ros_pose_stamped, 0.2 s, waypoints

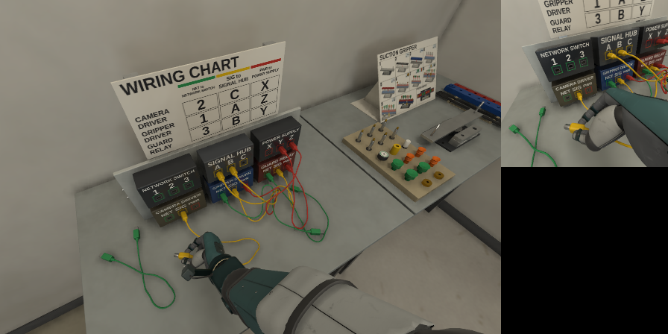R -2 516 94, -58 47 -66, 71 69 -13, 3, tips 15 33 123, 16 56 125, 7 44 63. Base. Head 53 49. Camera -13 235 698, 40 52 -75, 79 -61 0
pose: {position: {x: -0.0021, y: 0.5159, z: 0.0936}, orientation: {x: -0.380, y: -0.828, z: -0.103, w: 0.400}}
gripper: {position: 0.0026}
thumb: {thumb_x: 0.0148, thumb_y: 0.0326, thumb_z: 0.1235}
index: {index_x: 0.0161, index_y: 0.0564, index_z: 0.1251}
middle: {middle_x: 0.0066, middle_y: 0.0441, middle_z: 0.0634}
base: {forward: 0.0000, left: 0.0000, turn_left: 0.000}
head: {pan: 0.918, tilt: 0.849}

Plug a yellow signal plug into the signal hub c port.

pose: {position: {x: 0.0302, y: 0.5011, z: 0.1168}, orientation: {x: -0.431, y: -0.797, z: -0.103, w: 0.411}}
gripper: {position: 0.0000}
thumb: {thumb_x: 0.0203, thumb_y: 0.0679, thumb_z: 0.1060}
index: {index_x: 0.0238, index_y: 0.0212, index_z: 0.1041}
middle: {middle_x: 0.0065, middle_y: 0.0440, middle_z: 0.0632}
base: {forward: 0.0001, left: 0.0000, turn_left: 0.000}
